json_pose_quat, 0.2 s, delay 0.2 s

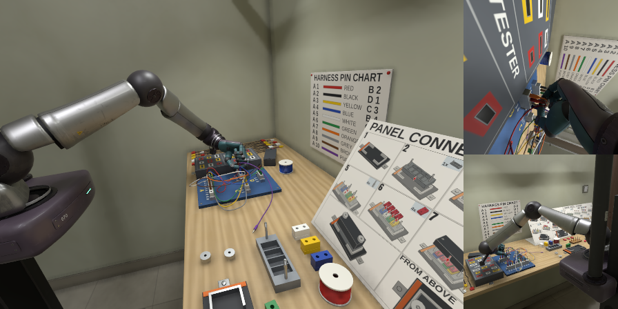R 612 253 57, 0 -82 -57, 100 0 0, 0, tips 16 38 106, 19 54 109, 7 45 63, -10 43 55, -22 42 51. Base. Camera 482 -495 405, 13 93 -35, 98 -18 -12
{"arm": {"position": [0.612, 0.253, 0.057], "rotation": [0.328, 0.627, 0.628, -0.325], "gripper": 0.000, "thumb": [0.016, 0.038, 0.106], "index": [0.019, 0.054, 0.109], "middle": [0.007, 0.045, 0.063], "ring": [-0.010, 0.043, 0.055], "little": [-0.022, 0.042, 0.051]}, "base": [0.000, 0.000, 0.000]}

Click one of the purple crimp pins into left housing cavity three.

{"arm": {"position": [0.610, 0.254, 0.053], "rotation": [0.327, 0.626, 0.629, -0.326], "thumb": [0.020, 0.057, 0.094], "index": [0.023, 0.036, 0.096], "little": [-0.021, 0.041, 0.051]}}
